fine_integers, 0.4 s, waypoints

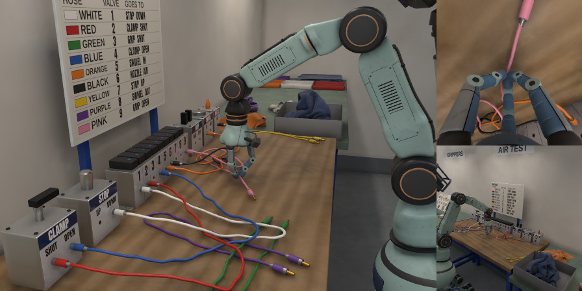R 443 -47 33, 0 0 -100, 94 33 0, 0, tips 0 -14 147, 5 1 148, -5 0 148. Base. Camera 181 1003 461, 28 -91 -30, -96 -29 -1
44334,-4663,3331,18117,25626,-2,0,0,-1417,14688,451,108,14796,-466,-6,14803,0,0,0

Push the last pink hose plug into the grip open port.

41830,-5348,4183,14352,27951,-44,4959,0,1719,12514,-3502,-2089,10642,3499,-2066,10638,-3,2,0
